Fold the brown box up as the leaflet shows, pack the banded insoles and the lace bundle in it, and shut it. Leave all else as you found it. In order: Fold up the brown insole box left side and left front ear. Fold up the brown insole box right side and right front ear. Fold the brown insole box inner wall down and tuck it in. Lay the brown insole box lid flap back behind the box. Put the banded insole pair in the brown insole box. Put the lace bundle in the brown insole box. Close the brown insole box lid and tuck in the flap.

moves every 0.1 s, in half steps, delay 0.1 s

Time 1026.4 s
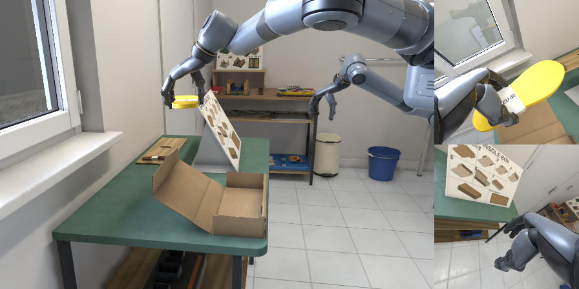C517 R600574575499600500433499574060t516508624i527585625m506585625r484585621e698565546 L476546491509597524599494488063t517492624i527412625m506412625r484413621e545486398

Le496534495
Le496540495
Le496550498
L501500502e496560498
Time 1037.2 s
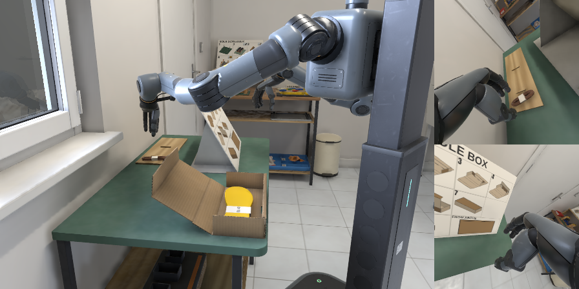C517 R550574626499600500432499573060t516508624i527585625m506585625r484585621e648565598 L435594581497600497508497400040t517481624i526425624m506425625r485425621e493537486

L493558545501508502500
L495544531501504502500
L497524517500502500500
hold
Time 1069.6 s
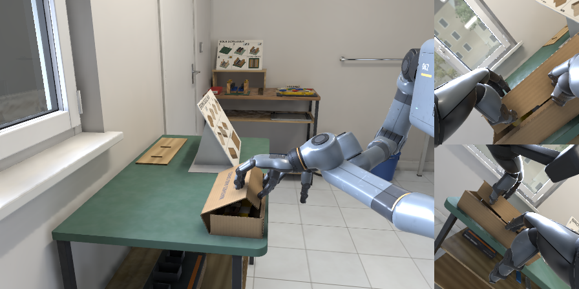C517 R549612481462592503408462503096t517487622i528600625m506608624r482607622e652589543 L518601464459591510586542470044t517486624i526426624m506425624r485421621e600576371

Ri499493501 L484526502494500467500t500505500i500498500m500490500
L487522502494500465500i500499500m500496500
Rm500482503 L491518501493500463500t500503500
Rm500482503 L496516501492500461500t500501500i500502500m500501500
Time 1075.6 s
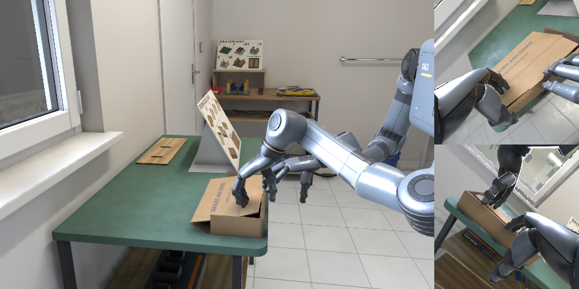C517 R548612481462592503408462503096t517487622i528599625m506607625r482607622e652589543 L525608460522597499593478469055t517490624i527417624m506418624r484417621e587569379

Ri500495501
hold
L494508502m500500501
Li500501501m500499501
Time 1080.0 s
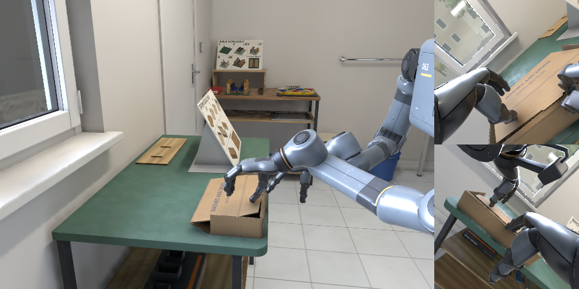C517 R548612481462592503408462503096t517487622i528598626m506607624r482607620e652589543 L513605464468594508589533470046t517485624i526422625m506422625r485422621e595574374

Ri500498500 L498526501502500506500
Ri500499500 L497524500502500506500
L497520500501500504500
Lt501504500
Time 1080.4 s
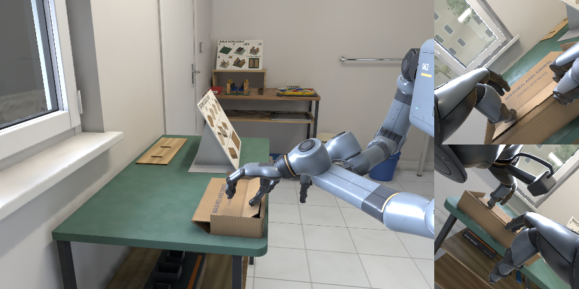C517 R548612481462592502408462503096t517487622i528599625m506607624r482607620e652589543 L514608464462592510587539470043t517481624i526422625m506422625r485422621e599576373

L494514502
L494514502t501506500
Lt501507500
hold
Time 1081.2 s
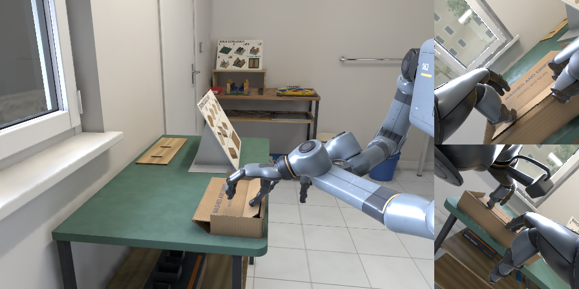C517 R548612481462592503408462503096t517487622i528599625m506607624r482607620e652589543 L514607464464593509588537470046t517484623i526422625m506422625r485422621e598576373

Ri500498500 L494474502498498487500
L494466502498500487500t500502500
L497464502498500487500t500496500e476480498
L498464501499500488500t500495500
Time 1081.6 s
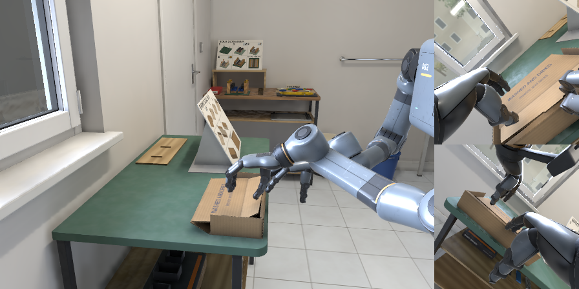C517 R548612481462592503408462503096t517487622i528599625m506607624r482607620e652589543 L515600464472596508591529470051t517489624i526422625m506422625r485422621e594572374

Ri500497501 L498462501497500490500
Ri500496501 L498466501499500491500t500497500
Ri500495501 L498476501498500494500
Ri499495501 L496486501499500496500
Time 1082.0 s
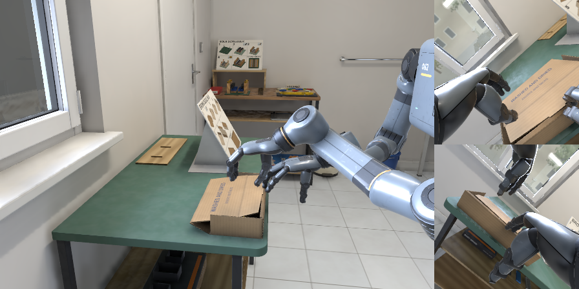C517 R548612481462592503408462503096t517487622i528599625m506607624r482607620e652589543 L516592464478597507592523469046t517485624i526422625m506422625r485422621e591570374

Ri499494502
Ri499493502 L494504502499500498500
hold
Ri499493501
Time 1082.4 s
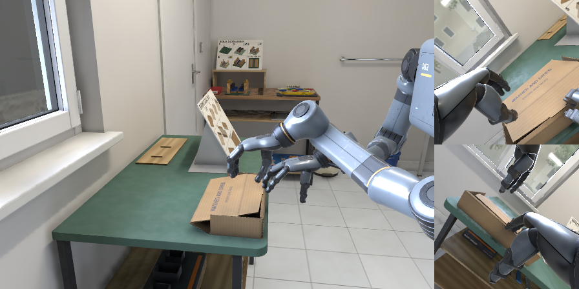C517 R548612481462592503408462503096t517487622i528599626m506607625r482607620e652589543 L516591464479597506593522469046t517485624i526422625m506422625r485422621e590569374

hold
hold
Ri499492502 L491506501
Ri499493501 L490506503
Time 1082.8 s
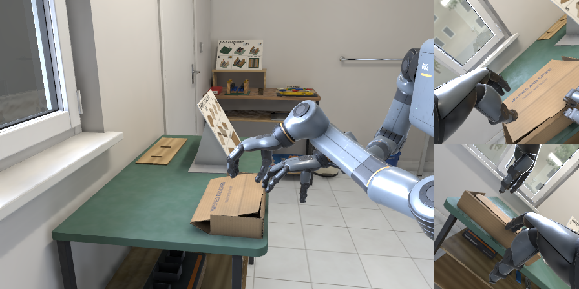C517 R548612481462592502408462503096t517487622i528599625m506607625r482607620e652589543 L516591464479597506593522469046t517485624i526422625m506422625r485422621e590569374

hold
Ri499493501
hold
Ri499492502
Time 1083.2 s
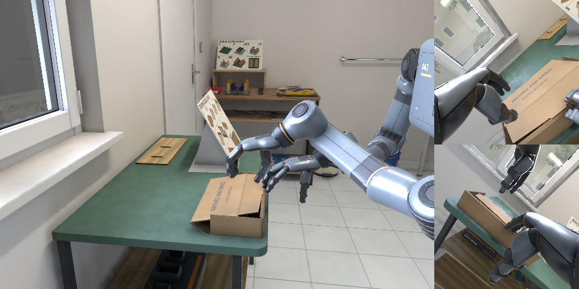C517 R548612481462592503408462503096t517487622i528599625m506607624r482607620e652589543 L516591464479597506593522469046t517485624i526422625m506422625r485422621e590569374

R497540512
R497534512
R495526511
R497518510m500480502
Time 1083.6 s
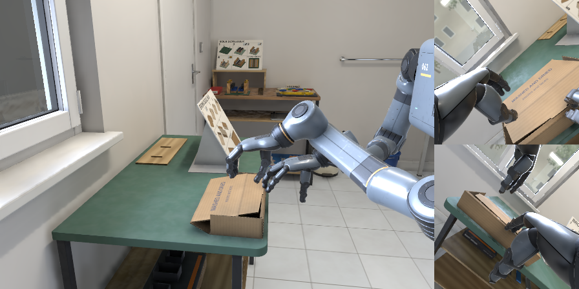C517 R548611481463593503407463503096t517487622i528596626m506605625r482607620e652589542 L515591464479597506593522469046t517485624i526422625m506422625r485422621e590569374

R500512510i500495501
R503506508i500497500m500483501
R510500507i500499500m500485501
R514496505m500487501
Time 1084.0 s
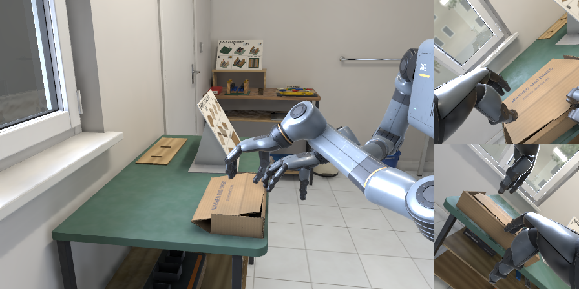C517 R548610481467594504406467504093t517487622i528592627m506601626r482607620e651589542 L515592464479598506593522469046t517485624i526422625m506422625r485422621e590569374

R511494502i500501500m500490500
R507496500i500504500m500494500
R504496499i501506499m500497499
Ri501508498m500499499
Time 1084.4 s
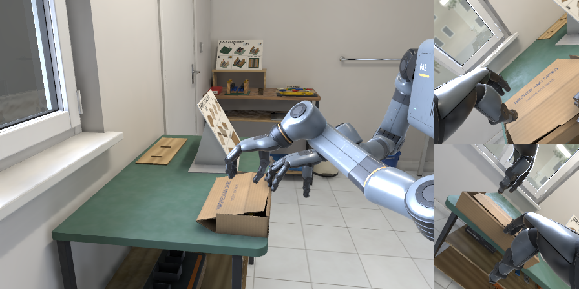C517 R551609482470595504405470504090t517487622i527589627m506597626r482607620e651589542 L515592464479598506593522469046t517485624i526422625m506422625r485422621e590569374

Ri501512497m500500499
Ri501512497m500501499
Ri501511498m500502500
Ri501508498m500503500
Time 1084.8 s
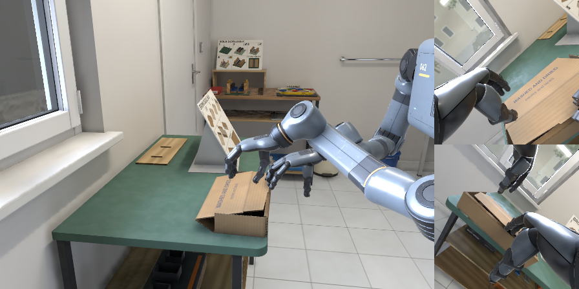C517 R551609482470595504405470505096t517487622i528600625m506599625r482608620e651589542 L515592464479598506593522469046t517485624i526422625m506422625r485422621e590569374

Ri501506499m500507500r500499501
Ri501505498m500506499
Ri500504498
hold
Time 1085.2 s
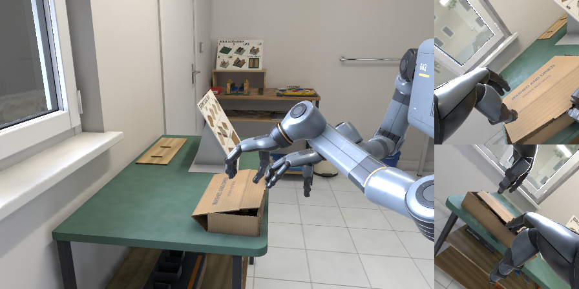C517 R551609482470595504405470505096t517487622i529604624m506606625r482607621e651589542 L515592464479598506593522469046t517485624i526422625m506422625r485422621e590569374

hold
R506500498i500503499m500501500e500498507
R513498498
R518496497
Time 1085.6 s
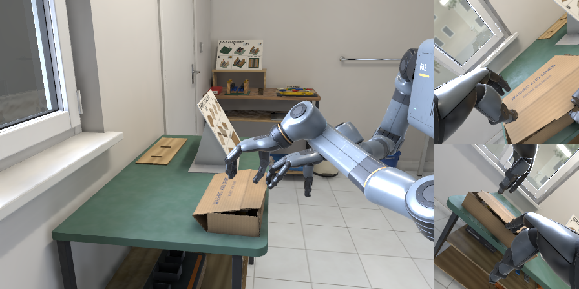C517 R552608481470595504405470505096t517487622i529604624m506607625r482607621e651589542 L515592464479598506593522469046t517485624i526422625m506422625r485422621e590569374

R522494496
R528492494
R531494492
R527494493
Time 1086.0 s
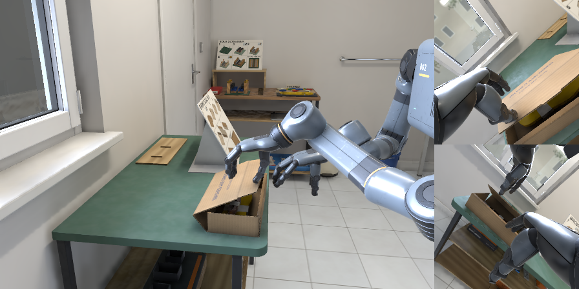C517 R557607480470595504405470505096t517487622i529605624m506607625r482607621e654589543 L515592464479598506593522469046t517484624i526422625m506422625r485422621e590569374

R521496495
R510498497
hold
hold
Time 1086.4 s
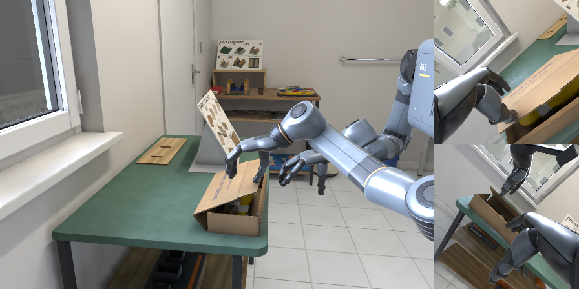C517 R561606480470595504405470505096t517487622i529605624m506607625r482607621e657589542 L515592464479598506593522469046t517484624i526422625m506422625r485422621e590569374

R496498522499502498500 L512496499500500507500t499505500i500495500m500495500r500495500
R492496547500504497500 L523492498503502515500
R490494574500506497500e513478542 L535490497505504524500
R483494589500506497500 L540492498507504530500
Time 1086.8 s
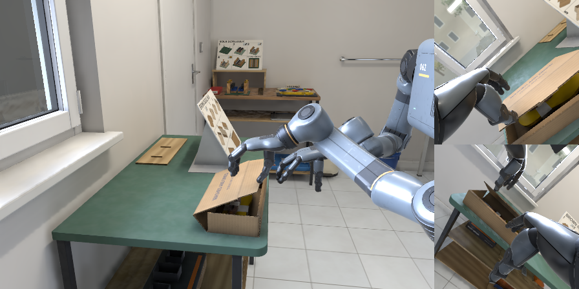C517 R559605489472596505404472507096t517487622i529605624m506607625r482607621e659586548 L519590464469595509589532469054t517489624i527418625m506418625r484417621e594571371

R469508577500504500500 L538498495506502533500
R459524552501504504500 L534504493505500531500e546514474
R467532526 L529508492507500530500e542510477
R484532509 L526510488508500531500e545512477
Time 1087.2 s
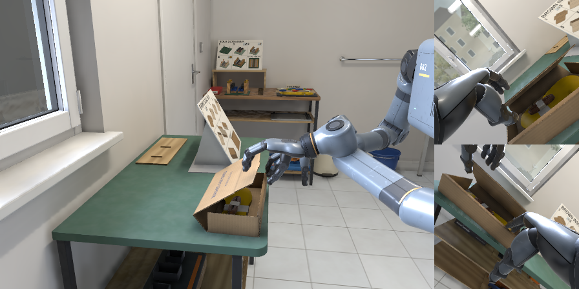C517 R552609501471596505405471510096t517487622i529605624m506607625r482607621e660583552 L525589463450586513580551470055t517489624i527417625m506417625r484417621e602574367

R497532502 L526512488508498531500e546512482
R504536502500500500500 L525514490508498531500
R503540500 L519516492506500525500
R498542501 L512516496503500518500
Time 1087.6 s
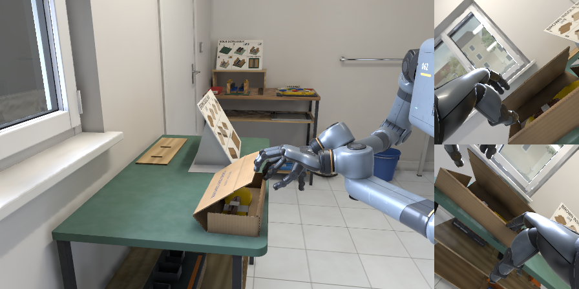C517 R552612502466594506406466509096t517487622i529608623m506612623r482607621e662583552 L531590460430569517565572474055t517489624i527417625m506417625r484417621e613576362

Rm500494502 L503512498501500509500
Ri500497501m500492503 L496506501
R497536502i500496501m500491503r500499500
Ri500496502m500490504
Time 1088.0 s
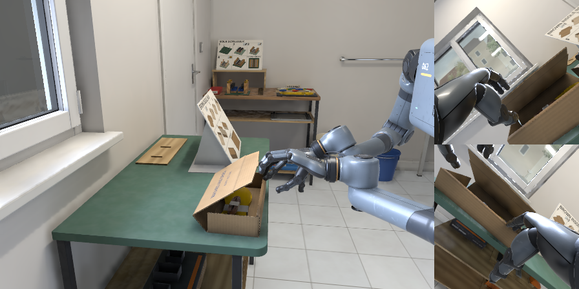C517 R552613502464593506407464509096t517487622i529608622m506612623r482608621e663583551 L532591460427566517561575475055t517489624i527417625m506417625r484417621e614577361

R498536501i500496502m500490504 L493502500500500500500
Rm500489504
Ri499495502m500488504 L485498503500500500500
Ri499495502m500487504 L471486508500500503500
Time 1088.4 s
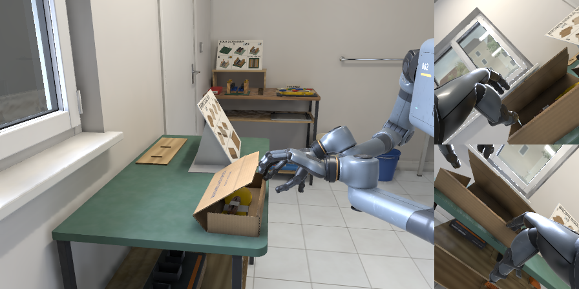C517 R551613501464593506408463510096t517487622i529607623m506611623r482607621e663583551 L531590460427566518561575475055t517489624i527417625m506417625r484417621e614577361

Rm500487504 L461484511501498504500t500494500i499506500m500506500r501506500
Ri499495502m500486504 L454496511t500488500i499511500m500511500r501511500
Rm500485503 L457508509501500502500t500495500i500505500m500505500r500505500
Ri499494502 L465512506t500496500i500505500m500505500r500505500
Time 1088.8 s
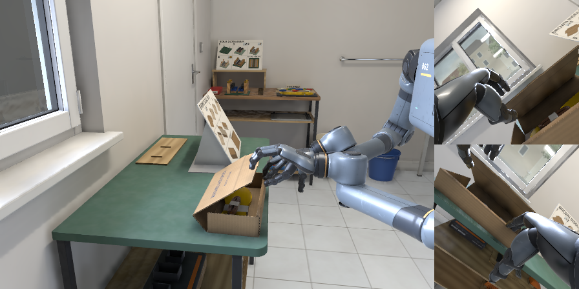C517 R551612501463593506408463510096t517487622i529607623m506610624r482607621e663583551 L523588462425563517559577476039t516481624i526425625m506425625r485425621e610577365

Rm500485503 L474512504t500496500i499506500m500505500r501506500
Rm500484504 L478510504t500496500i499506500r501506500
L481510504t500495500i499506500m500505500r501506500
Rm500484504 L484508505t500494500i499506500m500505500r501506500
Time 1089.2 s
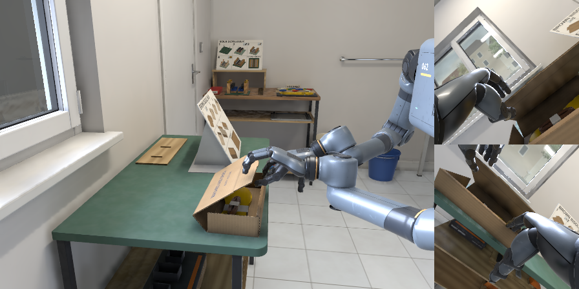C517 R551612501463593506408463510096t517487622i529607623m506610624r482607621e663583551 L519589463424563518559577476031t516478624i526431625m506430625r485431621e608578367

Rm500483503 L488506504t500494500i499506500m500505500r501506500
Lt500494500i499506500m500505500r501506500
Rm500482503 Lt500494500i499506500m500505500r501506500
Ri499494502 Lt500494500i499506500m500505500r501506500
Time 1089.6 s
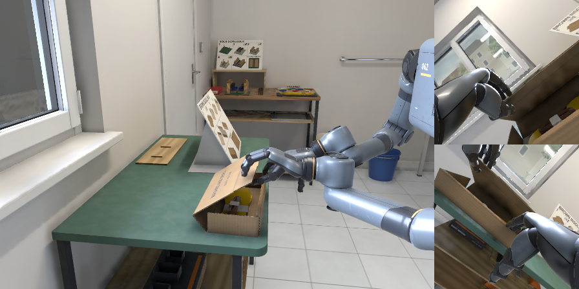C517 R551612501463593506408463510096t517487622i529606623m506609624r482607621e663583551 L518590463424563518559577476017t517471624i525438625m506436625r486438621e608578367

Lt500494500i499506500m500505500r501506500
Rm500482503 Lt500494500i499507500m500505500r501506499
R501538502m500481503 Lt500494500i499507500m500506500r501506499
Lt500494499m500506499r500505500
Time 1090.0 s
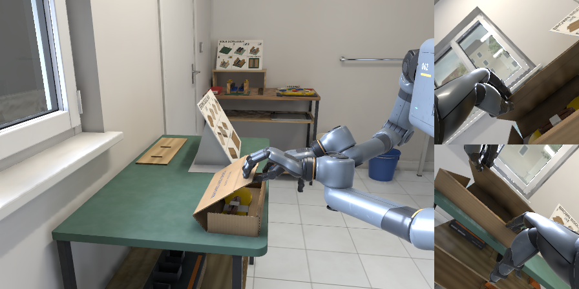C517 R551612501463593506408463510096t517487622i529606623m506609624r482607621e663583551 L518590463424563518559577476004t517464624i524445626m506442625r487445621e608578367

Lt500497500i500503499m500506500
Rm500480504 Lt501492497i499507497m500501499r500505500
Lt503479492i499514494m500503498
Lt505467485i498521491m500506496
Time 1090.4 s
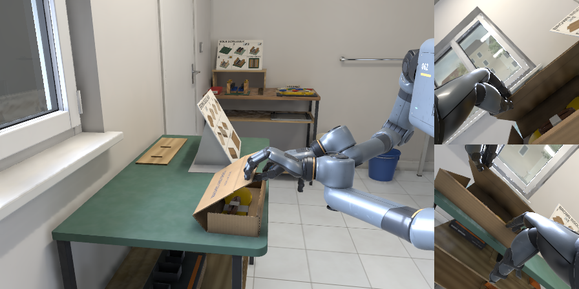C517 R551612502463593506408463509096t517487622i529606624m506609624r482607621e663583551 L518590463424563518559577476000t517463624i524447625m506447624r487450621e608578367

Rm500480503 Lt505465483i498523490m500507496r500506497
Lt505466483i498523489m500507496r501507497
Rm500479503 Li498524489
hold
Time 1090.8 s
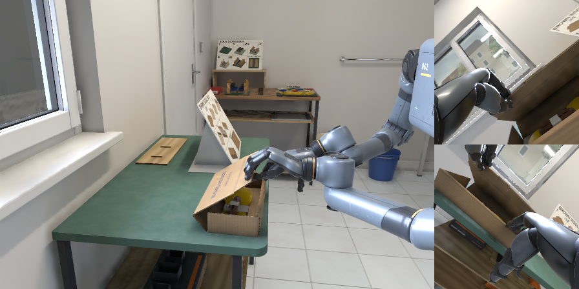C517 R551612502463593506408463509096t517487622i529606624m506608624r482607621e663583551 L518590463424563518559577476000t516461624i524447626m506448623r487450622e608578367

Ri500496501 Li498523489
hold
hold
Rm500478502
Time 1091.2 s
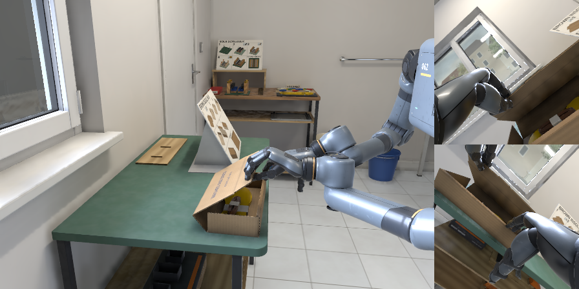C517 R551612502463593506408463509096t517487622i529606623m506608624r482607621e663583551 L518590463424563518559577476000t516461624i524448626m506448623r487450622e608578367

hold
L496502501
Le493496497
hold
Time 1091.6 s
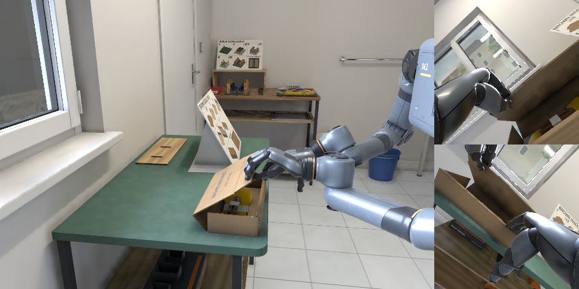C517 R551612502463593506408463509096t517487622i529605623m506608624r482607621e662583551 L518590463424563518559577476000t516461624i524448626m506448623r487450622e608578367

hold
Ri500497501 L496504501
Ri500496501m500478503 L490498503499500498500
Ri499495501 L478486504499500496500
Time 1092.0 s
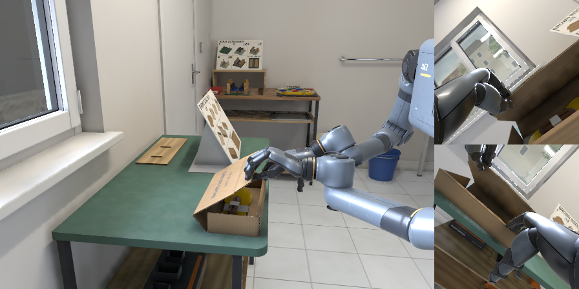C517 R551612502463593506408463509096t517487622i529605623m506608624r482607621e662583551 L518589463425563518559577475000t516461624i524448626m506448623r487450622e606577367

Ri499494501 L463474507498500494500m500505498r501507496
Ri499493502 L453466510498500494500
Ri499491502 L444464511498500494500
Ri499490503 L441464513
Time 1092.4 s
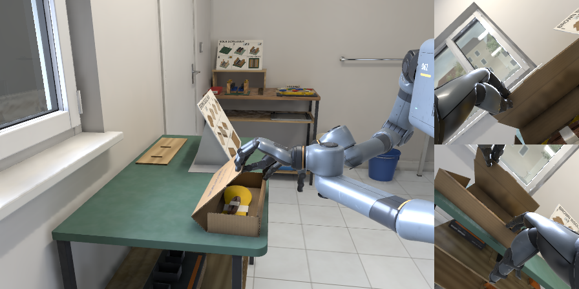C517 R551612502463593506408463509096t517487622i529605623m506607624r482607621e662583551 L509582465427567517562574474000t516461624i524447626m506448624r487450622e600575370

Ri499488503 L438470513e459482522
Ri499487503 L435478513e459482522
Ri499487503m500479502 L434488511501498502500e466488525
L434498511502498506500e471492528
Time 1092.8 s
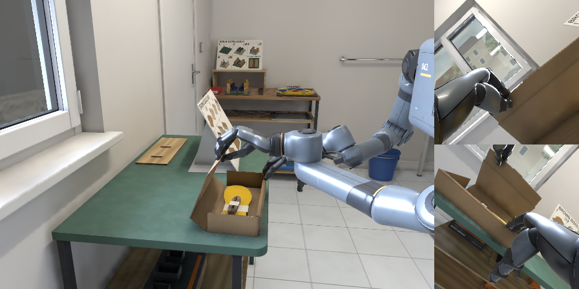C517 R551612501463593506408463509096t517487622i529604624m506606625r482607621e662583551 L496576468427567517562574475000t516461624i524447626m506447624r487449622e592572375

L432508512501500509500
Rm500480502 L429516512503500510500
Ri499486503 L432524512503500510500
L437534511501500512500
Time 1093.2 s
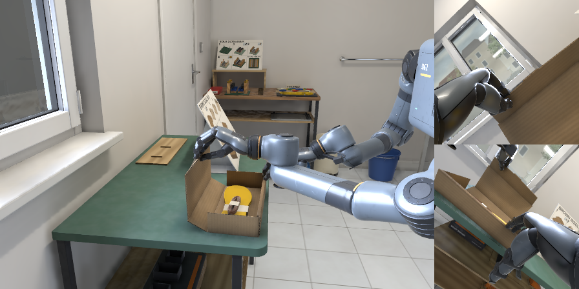C517 R551612501463593506408463509096t517487622i529603624m506606625r482607621e662583551 L483578470424562518558578476000t516461624i524447626m506447624r487449622e588571381

Rm500481502 L444542508502500513500
L455548506504500512500e480488530
L468544503503500510500
L481536501501500509500
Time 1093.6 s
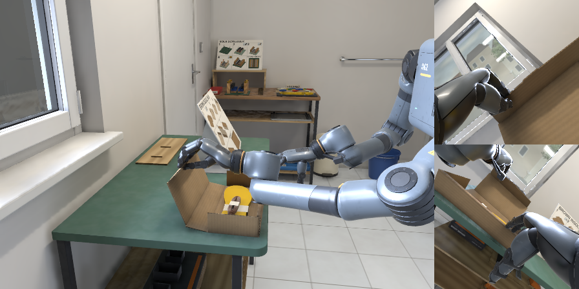C517 R551612501463593506408463509096t517487622i529603624m506606625r482607621e662583551 L472586472418554519550584477000t516460623i524447626m506447624r487449622e583569390

Rm500482502 L493528500
L499524498
L502520499
Ri499487503m500482502 L502520499t505468484m500507496r501510495
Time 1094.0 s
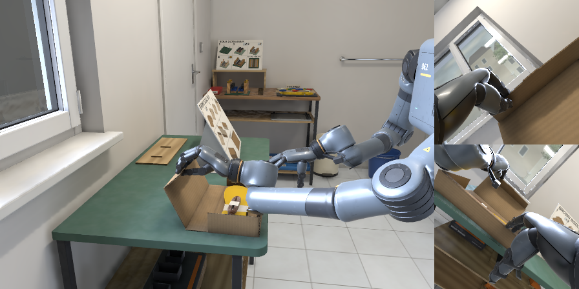C517 R551612501463593506408463509096t517487622i529603624m506606625r482607621e662583551 L472589472417552519548585477000t516460623i524447626m506447624r487449622e582569391

L502518499
hold
Rm500483502
hold
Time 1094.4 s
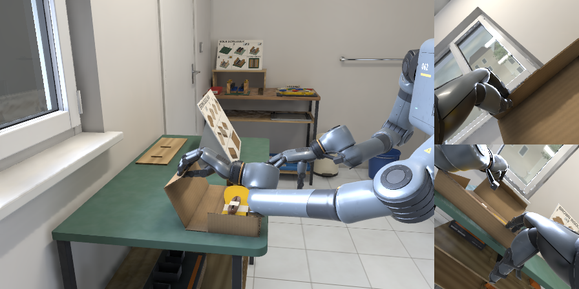C517 R551612501463593506408463509096t517487622i529603624m506606625r482607621e662583551 L473590472417552519547585477000t516460623i524447626m506447624r487449621e583569391

hold
L488508501
L478506501
Rm500483502 L470506502
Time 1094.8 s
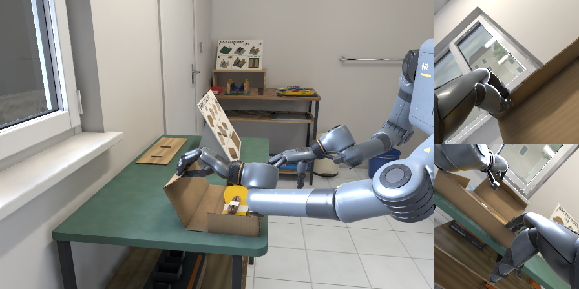C517 R551612501463593506408463509096t517487622i529603624m506606625r482607621e662583551 L471590472417552519547585477000t516460623i524447626m506447624r487449621e582569392

Rm500484502 L466508505
L470508502
L478506501
L496498498
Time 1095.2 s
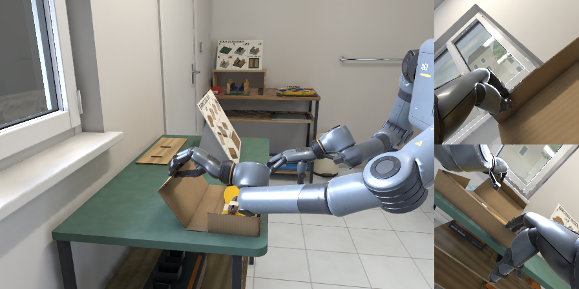C517 R551612501463593506408463509096t517487622i529603624m506606625r482607621e662583551 L466590473417552519548585477000t516460623i524447626m506447624r487449622e579566396

L514490495
L527480493501498502500
L533474491
Rm500485502 L537472490
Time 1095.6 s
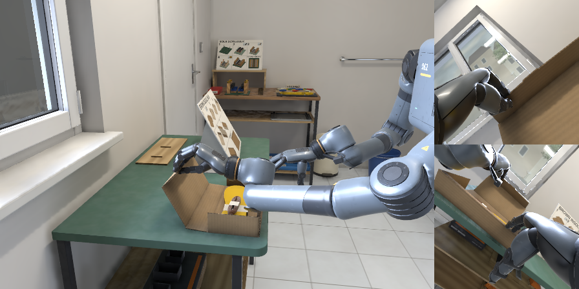C517 R551612501463593506408463509096t517487622i529603624m506606625r482607621e662583551 L473586472417552519548585477000t516460623i524447626m506447624r487449622e583569390

L540474491
L541478492
L543484494
L541488492e522508472
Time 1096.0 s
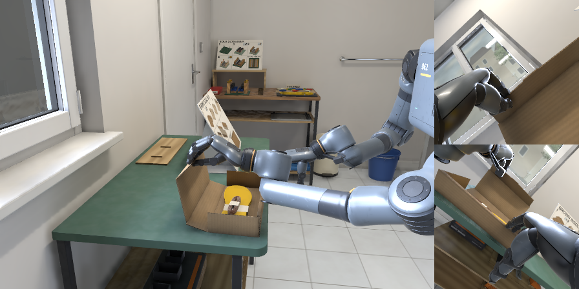C517 R551612501463593506408463509096t517487622i529603624m506606625r482607621e662583551 L483580470417552519548585477000t516460623i524447626m506447624r487449622e589573383

L541490492
Rm500486502 L540494493
L538496495
L531496495
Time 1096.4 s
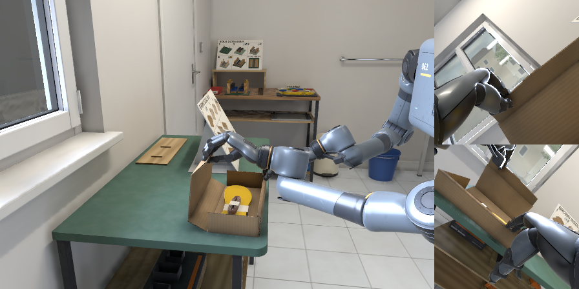C517 R551612501463593506408463510096t517487622i529603624m506606625r482607621e663583551 L493578468417552519548585478000t516460623i524447626m506447624r487449622e594574378

L522498496t504476489i499518492m500505497r501508496
L512498499t501491497i499506498m500502499r500503499
L506498498t500501500i500499500m500499500r500499500
L508496497500500497500t500501500i500498500m500498500r500498500
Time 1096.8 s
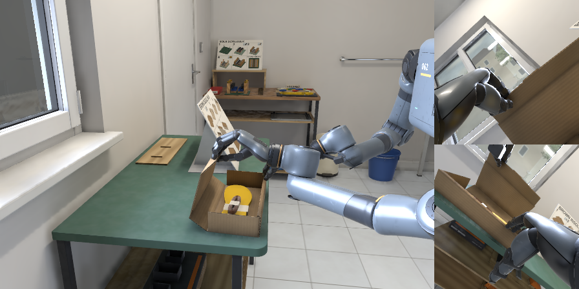C517 R551612501463593506408463510096t517487622i529603624m506606625r482607621e663583551 L497576467417552519548585478000t516462624i524447626m506447624r487449622e596575376

Rm500487502 L512490496500500493500t500499500i500500499m500499500r500499500
L519486496497500490500t500499500i500499500m500499500
L524486495497500485500t500501499i500497500m500497500r500498500e505496484
L525490497495500476500t500507499i501488500m500491501r499490500e499494486
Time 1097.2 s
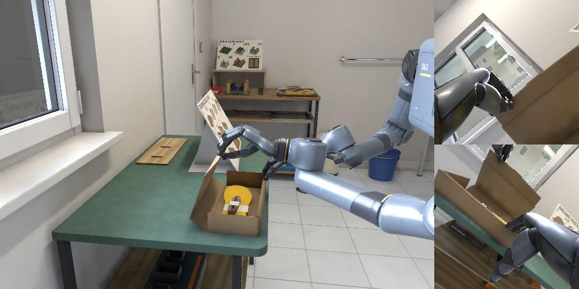C517 R551612501463593506408463509096t517487622i529604624m506607624r482607621e663583551 L502573466421558519554581477002t517463624i524445626m506445624r487447622e598575373

L523494498492500469500t500513500i501487499m500487501r499486499e494492492
L522498499493500466500t500517500i502483499m500486500r498482500e489488495
L520500500493500466500t500518500i502484499m500486500r498483499
L513498501491500464500t500518500i502483500m500484500r498481500
